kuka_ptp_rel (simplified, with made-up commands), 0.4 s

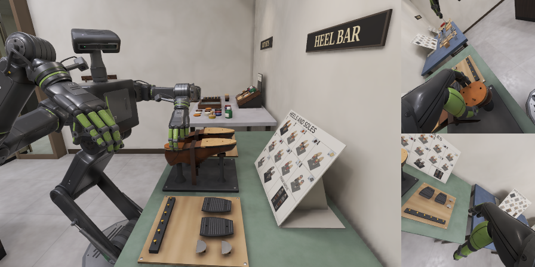R joints 46 76 1 107 80 -103 17, 399 -451 1122, 0 0 -100, 100 0 0, 96, tips 15 -12 123, 21 106 124, 4 106 125, -13 107 122, -28 104 102. L joints 85 19 -78 101 86 -62 5, 416 -88 977, -4 -3 -100, -23 97 -2, 55, tips 15 -12 124, 23 -81 126, 6 -82 125, -10 -42 59, -22 -41 53. Torso joints 380. Base. Camera 771 -802 1285, -31 89 -32, 95 32 -4

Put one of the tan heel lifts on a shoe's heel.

L: PTP_REL {A1 -0.10, A2 -0.02, A3 -0.06, A4 0.10, A5 -0.17, A6 0.07, A7 0.12}
L: GRIP(63.9)
L: SET_thumb({thumb_x -0.3, thumb_y 10.0, thumb_z 0.8})
L: SET_index({index_x 0.3, index_y -8.2, index_z 0.2})
L: SET_middle({middle_x 0.0, middle_y -7.4, middle_z -0.2})
